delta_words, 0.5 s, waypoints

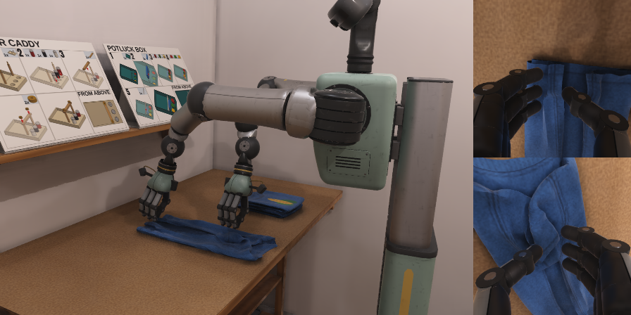R 8 489 1246, -15 95 -28, -59 -31 -74, 22, tips 0 -21 145, 23 19 147, 0 19 147, -23 19 147. L -252 505 1339, -25 97 -4, 47 16 87, 23, tips 0 21 145, 23 -19 146, 0 -19 147, -23 -20 147. Base. Camera 1363, 1 22 97, 100 -4 0

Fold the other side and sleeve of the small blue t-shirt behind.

R right 31 up 50 away 33 tipaway 5 ccw 4 tipright 2 open 15t500491500i500508500m500508500r500509500 L right 13 up 37 near 39 tipaway 7 tipright 4 open 15t500508500i500492500m500491500r500492500 B500501500
